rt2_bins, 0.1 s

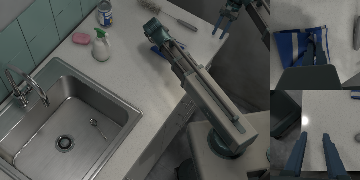R 600 37 957, -35 40 -85, 75 67 1, 30. L 610 283 948, 31 -35 -89, 58 -67 47, 3. Camera -434 613 2436, 48 -9 -87, -17 -99 1

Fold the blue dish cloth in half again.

0 128 128 128 128 128 128 158 130 126 129 128 127 128 255
